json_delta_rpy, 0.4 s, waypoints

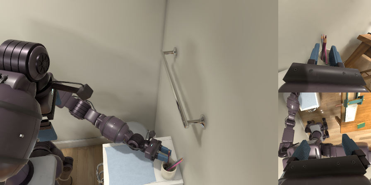R 440 -244 727, 0 0 -100, 0 -100 0, 94. L 819 -76 130, 82 -57 3, -57 -82 5, 31. Camera 601 -604 1173, 10 68 -73, 99 -14 1

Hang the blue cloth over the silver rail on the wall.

{"right": {"position": {"x": 1.6, "y": 1.1, "z": -4.5}}, "left": {"position": {"x": -50.6, "y": 34.0, "z": 15.0}, "rotation": {"roll": 0.6, "pitch": 0.4, "yaw": -0.5}}}
